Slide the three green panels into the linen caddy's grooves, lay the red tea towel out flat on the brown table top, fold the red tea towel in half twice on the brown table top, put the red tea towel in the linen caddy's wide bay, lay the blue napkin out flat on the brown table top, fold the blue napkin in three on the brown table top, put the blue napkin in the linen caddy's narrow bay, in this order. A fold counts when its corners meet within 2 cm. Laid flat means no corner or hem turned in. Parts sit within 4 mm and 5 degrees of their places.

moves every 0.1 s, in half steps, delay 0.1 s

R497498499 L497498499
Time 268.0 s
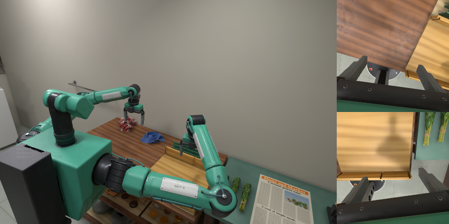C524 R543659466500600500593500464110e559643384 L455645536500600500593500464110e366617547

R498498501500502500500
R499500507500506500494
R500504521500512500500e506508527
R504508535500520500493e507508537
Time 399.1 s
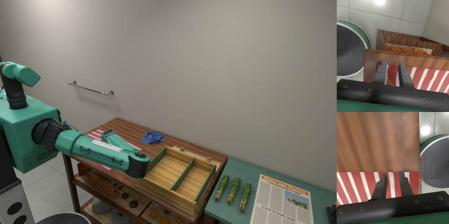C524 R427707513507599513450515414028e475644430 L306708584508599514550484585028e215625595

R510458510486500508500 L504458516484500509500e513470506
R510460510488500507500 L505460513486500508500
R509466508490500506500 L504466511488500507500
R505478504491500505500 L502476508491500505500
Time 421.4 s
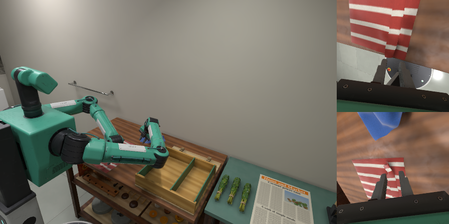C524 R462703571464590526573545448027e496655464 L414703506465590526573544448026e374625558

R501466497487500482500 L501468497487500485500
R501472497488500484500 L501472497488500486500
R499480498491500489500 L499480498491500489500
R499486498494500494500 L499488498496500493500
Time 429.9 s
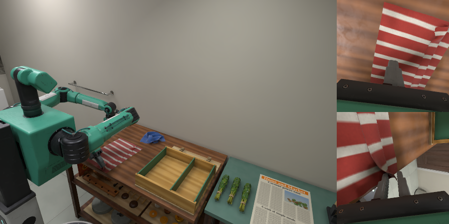C524 R406717510559571461559430461019e450627520 L405693575500600500586500450000e314623590

R502502496500500500490
R504502495
R502500496500500500497
hold
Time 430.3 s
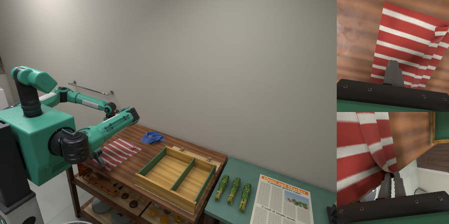C524 R407718510559571461559429461008e450627520 L405693575500600500586500450000e314623590

R499500498500500500506
hold
hold
R499498498500500500494
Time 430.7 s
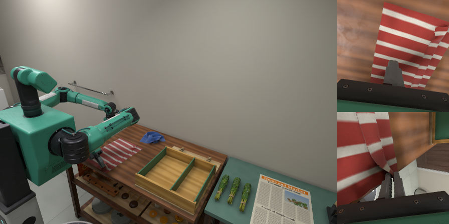C524 R407718510559571461559429461006e450627520 L405693575500600500586500450000e314623590

hold
hold
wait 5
R501498497502500503500
R501498497506500506500
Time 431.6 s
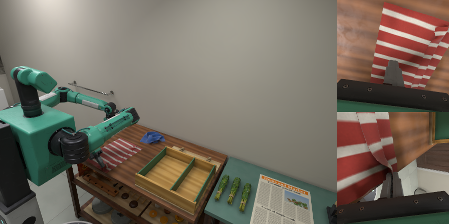C524 R407718510559571461559429461002e450627520 L405693575500600500586500450000e314623590

R502498496509500511500
R502498496512500516500
R503498494515500522500
R503498494517500525500
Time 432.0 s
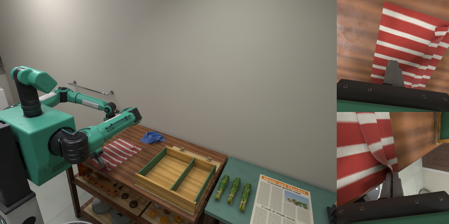C524 R407718510553577465564437457002e455625518 L405693576500600500586500450000e314623590

R502498495518500527500
R502498496518500527500
R504498495518500527500
R504498495518500527500e558488453
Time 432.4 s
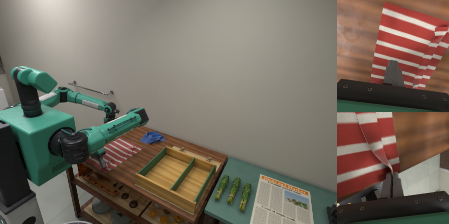C524 R408717509537589475575455451002e467623510 L405693575500600500586500450000e314623590

R502498495518500527500
R502498495518500527500
R502500495518500527500
R502500496518500527500
